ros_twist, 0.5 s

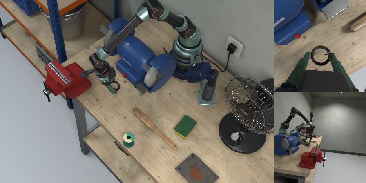R 331 207 93, -26 -16 -95, -12 98 -13, 54. Camera 221 1252 1619, 0 -56 -83, -100 -5 3

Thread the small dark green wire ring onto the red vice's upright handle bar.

twist: {linear: {x: 0.165, y: 0.016, z: 0.083}, angular: {x: 0.03, y: -0.58, z: -1.86}}
gripper: {position: 0.051}
